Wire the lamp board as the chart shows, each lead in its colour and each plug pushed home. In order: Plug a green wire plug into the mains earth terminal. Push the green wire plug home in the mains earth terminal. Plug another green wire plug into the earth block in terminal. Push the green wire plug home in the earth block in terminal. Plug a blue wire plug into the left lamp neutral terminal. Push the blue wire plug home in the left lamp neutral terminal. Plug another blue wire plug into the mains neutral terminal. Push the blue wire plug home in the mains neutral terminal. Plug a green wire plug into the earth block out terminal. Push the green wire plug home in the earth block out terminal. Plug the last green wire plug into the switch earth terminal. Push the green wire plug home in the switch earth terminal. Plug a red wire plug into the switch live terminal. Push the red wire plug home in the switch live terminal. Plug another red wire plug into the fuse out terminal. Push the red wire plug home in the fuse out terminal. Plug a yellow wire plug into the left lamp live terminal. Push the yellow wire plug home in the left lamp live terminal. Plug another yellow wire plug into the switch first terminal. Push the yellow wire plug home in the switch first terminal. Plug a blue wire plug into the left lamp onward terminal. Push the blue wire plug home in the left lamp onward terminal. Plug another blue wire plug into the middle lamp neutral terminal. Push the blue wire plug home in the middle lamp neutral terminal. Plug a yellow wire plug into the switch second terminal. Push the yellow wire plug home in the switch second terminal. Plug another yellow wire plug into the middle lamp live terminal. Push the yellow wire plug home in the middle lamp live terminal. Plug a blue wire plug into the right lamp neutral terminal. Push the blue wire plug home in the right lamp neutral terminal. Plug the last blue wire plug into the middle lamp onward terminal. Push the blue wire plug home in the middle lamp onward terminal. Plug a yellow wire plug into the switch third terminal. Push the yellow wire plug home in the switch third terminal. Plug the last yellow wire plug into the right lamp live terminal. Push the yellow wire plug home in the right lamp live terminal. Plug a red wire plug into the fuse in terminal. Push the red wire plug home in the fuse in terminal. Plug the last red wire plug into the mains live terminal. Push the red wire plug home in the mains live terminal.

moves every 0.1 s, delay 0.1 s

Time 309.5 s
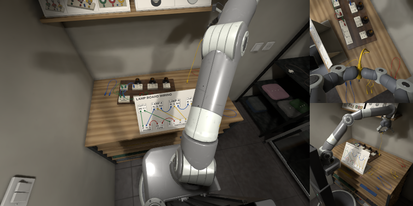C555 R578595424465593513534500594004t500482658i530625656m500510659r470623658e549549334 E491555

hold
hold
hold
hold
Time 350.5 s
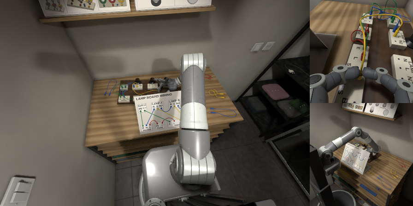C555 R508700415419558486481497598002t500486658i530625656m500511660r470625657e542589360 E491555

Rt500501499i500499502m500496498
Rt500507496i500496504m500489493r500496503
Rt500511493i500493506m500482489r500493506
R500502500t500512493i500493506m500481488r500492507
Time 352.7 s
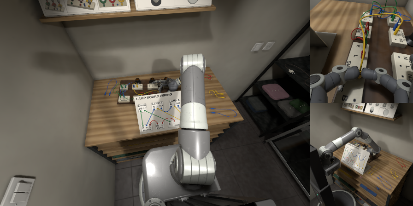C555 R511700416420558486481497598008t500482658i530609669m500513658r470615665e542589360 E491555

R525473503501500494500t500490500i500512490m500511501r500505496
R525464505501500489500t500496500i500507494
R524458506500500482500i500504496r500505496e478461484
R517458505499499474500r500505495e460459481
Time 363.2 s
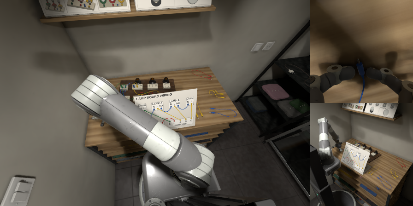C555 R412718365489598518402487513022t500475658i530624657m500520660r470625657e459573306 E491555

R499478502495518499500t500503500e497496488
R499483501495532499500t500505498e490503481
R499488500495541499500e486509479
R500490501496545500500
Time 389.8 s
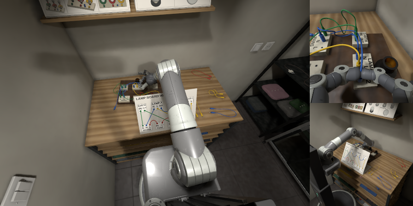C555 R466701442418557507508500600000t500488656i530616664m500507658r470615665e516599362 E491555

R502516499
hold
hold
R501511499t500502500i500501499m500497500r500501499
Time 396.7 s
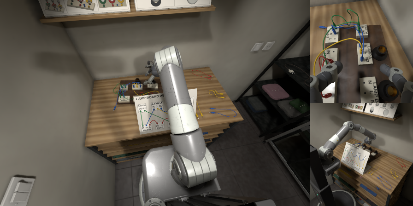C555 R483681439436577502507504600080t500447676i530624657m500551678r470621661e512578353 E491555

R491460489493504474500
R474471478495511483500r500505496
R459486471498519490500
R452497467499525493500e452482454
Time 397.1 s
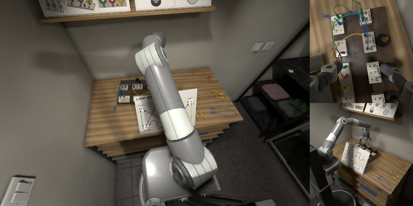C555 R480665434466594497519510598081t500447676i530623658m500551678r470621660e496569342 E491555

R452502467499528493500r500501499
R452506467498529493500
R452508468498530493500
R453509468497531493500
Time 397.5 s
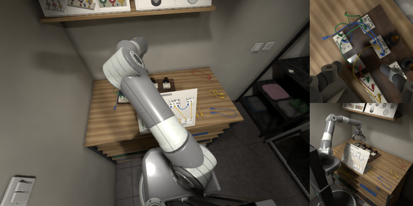C555 R459665419477597507558508581081t500446676i530623658m500551678r470625657e476564322 E491555

R453510467496532494500e458523462
R454513468495533494500e461530467
R454517469495532495500e467533475
R456524471494531496500e472538481
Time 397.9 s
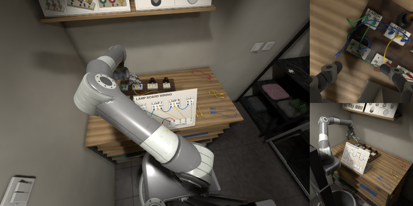C555 R436671403493599509593504537081t500446676i530623658m500551678r470625657e455577302 E491555

R460532474494529497500e478539488
R468540480495525498500e483539496
R477544486495522499500
R486541492497515500500
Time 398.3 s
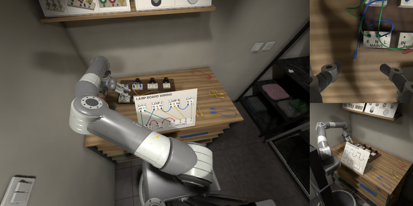C555 R420686392500600502600500495081t500446676i530623658m500551678r470625657e447594300 E491555

R493535496499507501500
R497521498
R499507499
hold
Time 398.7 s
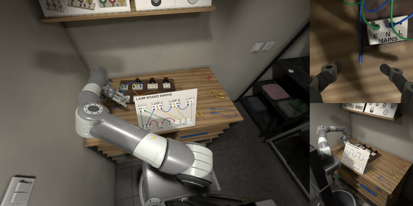C555 R417699390500600500599500485081t500446676i530623658m500551678r470625657e446600300 E491555

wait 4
R500499500
hold
hold
R500510500t500502500m500498500
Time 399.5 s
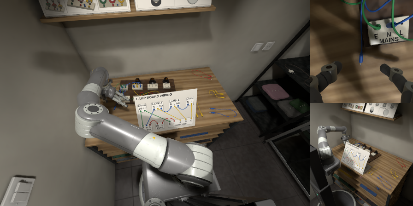C555 R417698390500600500599500485081t500446676i530623658m500551678r470625657e445600300 E491555

R500521500500501500500t500510493m500489491
R500528499t500512489m500488489
R499530498500501500500t500512486m500488484
R499529499500501500500t500512486m500489488
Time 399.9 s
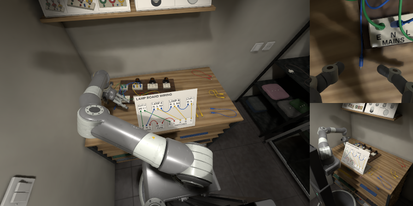C555 R417706390500600500599500484064t500454672i530623658m500541672r470625657e445604301 E491555

R500525500t500509491m500489493e499517502
R500520500t500506495m500489498e499514501
R500515499t500503498m500488499e499511499
R500508500t500503500m500495500e500505501
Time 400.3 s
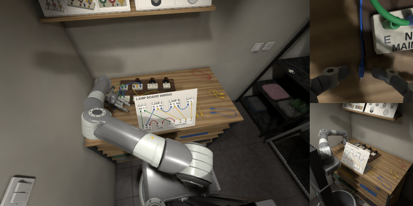C555 R417718390500600500599500483035t500468657i530623658m500527660r470625657e445613303 E491555

Rt500505502m500495500e500501500
Rt500508501
Rt500505501
Rt500504500
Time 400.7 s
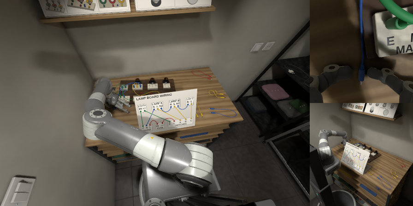C555 R416720390500600500599500483026t500472658i530623658m500521660r470625657e444614303 E491555

Rt500504500
Rt500504500m500495500
Rt500504500
Rt500505500m500495500
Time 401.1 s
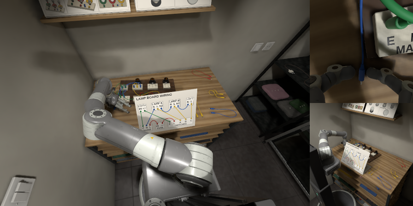C555 R417720390500600500599500483018t500477658i530623658m500518660r470625657e444614303 E491555

Rm500495500
Rt500504499m500495500
Rt500504499m500495500
Rt500505499m500495499
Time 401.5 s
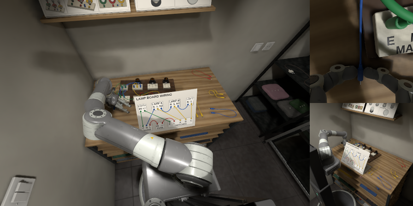C555 R417720390500600500599500483009t500481659i530623658m500513660r470625657e444614303 E491555

Rt500502498i500501499m500496497r500499501
Rt500506496i500498502m500489493r500495504
Rt500510493i500494505m500482488r500493506
Rt500511493i500491507m500481488r500493506
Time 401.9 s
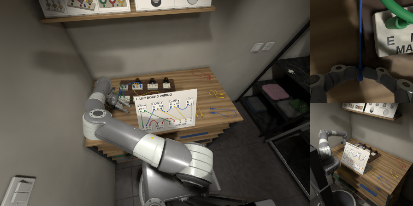C555 R417720390500600500599500483005t500482658i530622659m500511660r470624658e445614303 E491555

Rt500512493i500491507m500480488r500492506
Ri500492506r500492506
Rt500511495m500483491r500492506
Rt500508496m500487493r500492505
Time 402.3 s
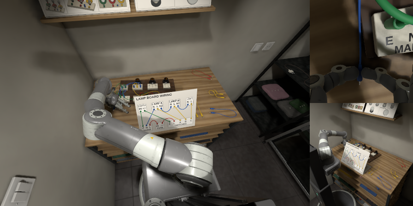C555 R417719390501600500599499483003t500483657i530614666m500510659r470615665e444614303 E491555

Rt500507497i500506495m500488494r500507494
Rt500507496i500509492m500488493r500511491
hold
Ri500509493r500508493
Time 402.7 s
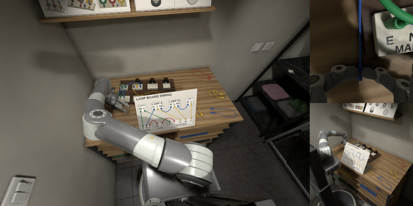C555 R416720390501600500599499484004t500483658i530615665m500510660r470618662e444614303 E491555

Ri500508493
Ri500509492r500502498
Ri500505495
hold
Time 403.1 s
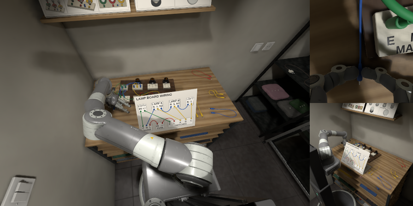C555 R417720390500600500599500483004t500483658i530622660m500510660r470626656e445614303 E491555

hold
hold
R500489500i500501499r500499501
R499478500
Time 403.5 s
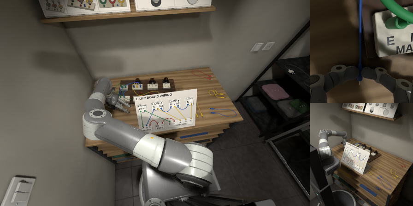C555 R417720390500600500599500483004t500483658i530620661m500510660r470626656e444614303 E491555

R497472501501499500500i500502498
R494469503502497499500
R489462505504494499500
R485456506506492499500
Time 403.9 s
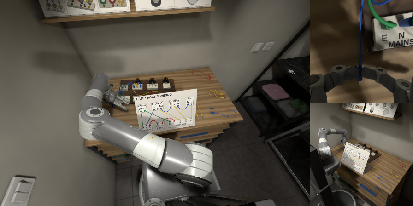C555 R415708391500600502599500485004t500483658i530617664m500510660r470625656e444607301 E491555

R486452507507491499500e500482486
R488451509508490500500
R492451513508490500500
R494450518509490500500
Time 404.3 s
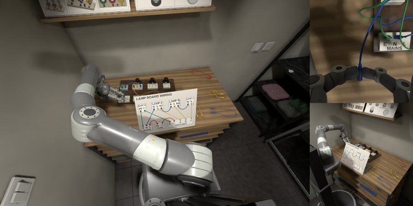C555 R409687394500599513600500500003t500483658i530617664m500510660r470625657e445597296 E491555

R497451521509489500500
R499452521508489501500
R501453522508490501500
R502455524507492501500e509484505
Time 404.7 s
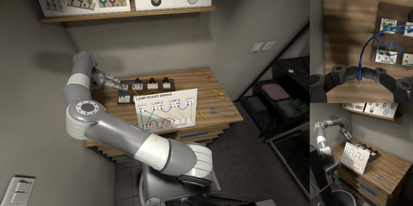C555 R407666403496597525599500516003t500483658i530617664m500510660r470625657e448587295 E491555

R502463521505494502500e508488508
R501471517504495501500
R501483510
hold
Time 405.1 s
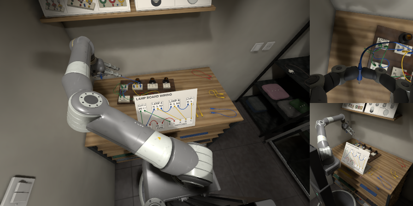C555 R408649412491594532596500526003t500483658i530617664m500510660r470625657e451581298 E491555

R500500500
hold
R502499500501499501500
R511495502502497501500
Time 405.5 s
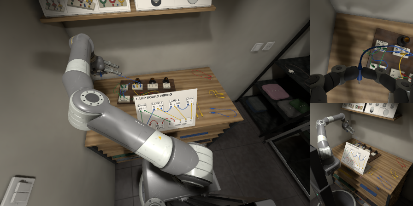C555 R408647413491594533596500527003t500483658i530617664m500510660r470625657e452581299 E491555

R522490505503494501500
R533485508505489502500
R542482509507485503500
R547481510508482504500e528456494
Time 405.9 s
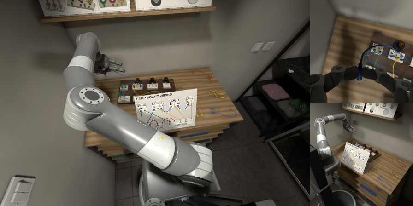C555 R419642416484591537592500539003t500483658i530617664m500510660r470625657e458567295 E491555

R549483512509481505500e535456502
R549490515508483505500e540462512
R549497517506485505500e541470521
R548505519505486505500e538480529
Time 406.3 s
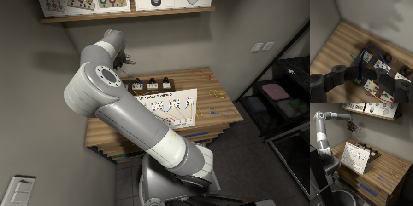C555 R439637422466585541578500563003t500483658i530617664m500510660r470625657e474551300 E491555

R547513522505487505500e535489535
R544519523505486506500e532499539
R540522523505486506500e526509542
R538528523505486506500e524517545
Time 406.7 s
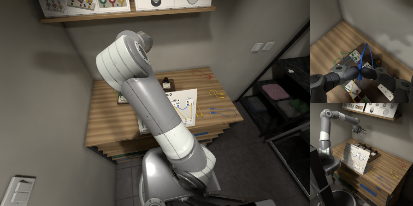C555 R457642430453579540565500576003t500483658i530617664m500510660r470625657e486548312 E491555

R536533522504485507500e526524550
R534539520504488507500e526529549
R531545517503491507500e524532544
R523549510503493508500e523534540
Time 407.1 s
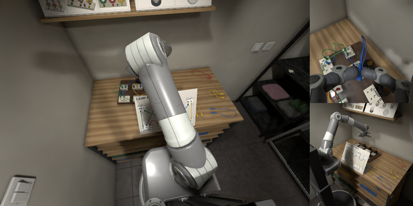C555 R474658441437571533546500589003t500483658i530617664m500510660r470625657e499561337 E491555

R515551506504493509500e522537537
R510552504504493509500
R507553502503494509500
R505550500502496506500
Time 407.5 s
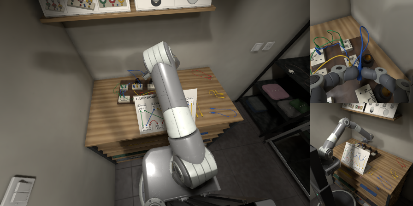C555 R480677444427562529537500593003t500483658i530617664m500510660r470625657e506574349 E491555

R503544499501498503500
R501536499e503529512
R500529499500500501500e500523508
R500518499
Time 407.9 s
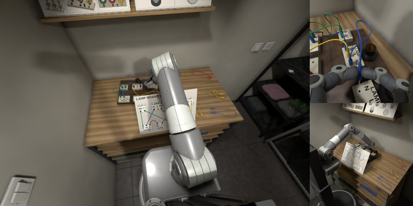C555 R481696444422556527533500595003t500483658i530617664m500510660r470625657e511589357 E491555

R501507499
hold
hold
R499500500
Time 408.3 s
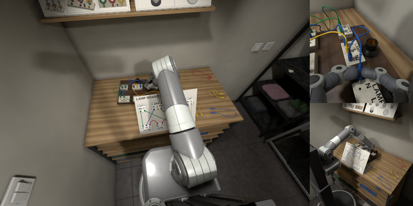C555 R481701444422556527533500594003t500483658i530617664m500510660r470625657e512593359 E491555

hold
hold
R499500500
hold
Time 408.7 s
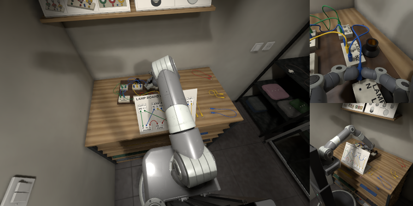C555 R481701444422556527533500594003t500483658i530617664m500510660r470625657e512593359 E491555

hold
hold
hold
R505504500
R509507501500500499500
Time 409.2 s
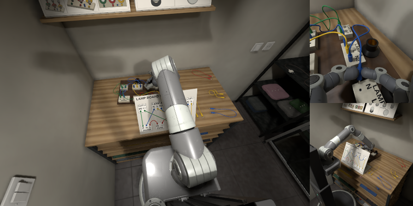C555 R482702444422556527533500594003t500483658i530617664m500510660r470625657e512593359 E491555

R507508501
R501507500
hold
hold
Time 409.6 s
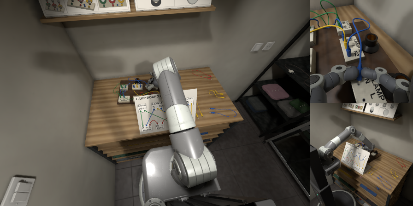C555 R483705444422557527533500594003t500483658i530617664m500510660r470625657e513595360 E491555

Rt500506497
hold
hold
R501501500
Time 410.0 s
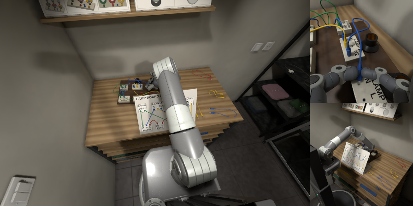C555 R483704444422557527533500594003t500483658i530617664m500510660r470625657e513595360 E491555

R503502499
R504502499499500498500
R505501499498500496500
R506501498498500496500
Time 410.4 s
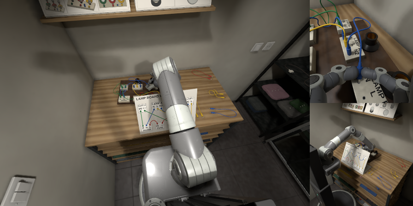C555 R484705443424559526533501594004t500482658i530617664m500510660r470625657e512594359 E491555

R506501498499500495500
R507501498499500495500
R506502498498500495500
R506502499498500495500
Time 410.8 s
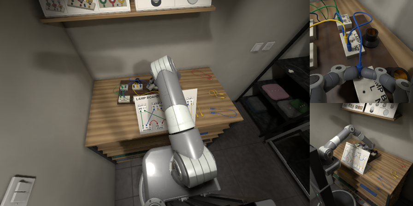C555 R487705443427564525533500594004t500482659i530617664m500509660r470625657e511593359 E491555

R505502499499500495500
R504503498499500497500
R503503499
R503504500
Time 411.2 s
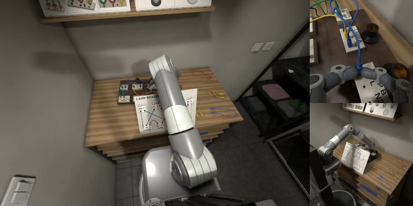C555 R488705442431568524533500594004t500482659i530617664m500509660r470625657e509591358 E491555

R502504500
R501504500
R500502500
hold
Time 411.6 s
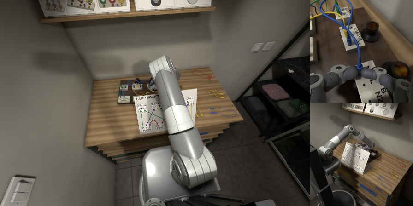C555 R489706442431568524533500594004t500482659i530617664m500509660r470625657e509592358 E491555

hold
hold
Rt500504498i500503498m500494497
Rt500500499i500501500m500499500
Rt500498500m500501500
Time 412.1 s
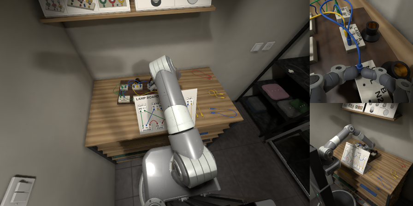C555 R489706442431568524533500594004t500482659i530618663m500509660r470625657e509592358 E491555

Rt500497500i500499501m500503500
Rt500496500m500504500
hold
Rt500501500i500504497m500505500
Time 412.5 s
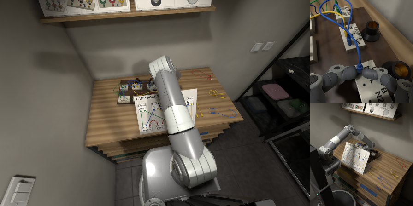C555 R489706442431568524533500594010t500479658i530617664m500512660r470625657e509592358 E491555

Ri500506495
R499496501501500502500t500503500i500506495
R498489501502500506500i500505495m500501500
R497485500503500508500i500503497
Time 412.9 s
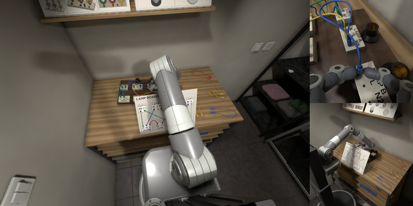C555 R488705442429566525533500594012t500480658i530622660m500516660r470625657e510592358 E491555

R497486500503500509500t500501499
R497492500502500507500i500505496
R499497500
Ri500504496
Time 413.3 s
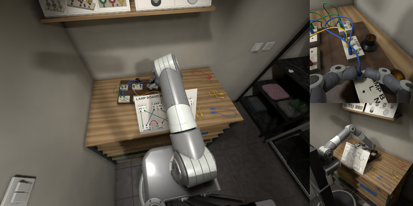C555 R487700442423558527533500594011t500481658i530622659m500516660r470625657e514590359 E491555

Ri500501499
hold
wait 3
R501500500
hold
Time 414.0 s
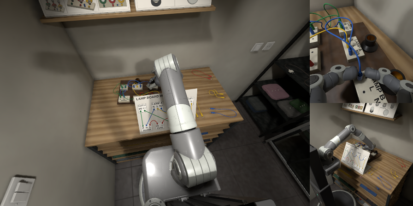C555 R487700442423557527533500594011t500482657i530625657m500516660r470625657e514590359 E491555

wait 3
R500501499t500505500m500495500
R500501498
R500503499m500495500
R500504500t500504500m500495500e497505501
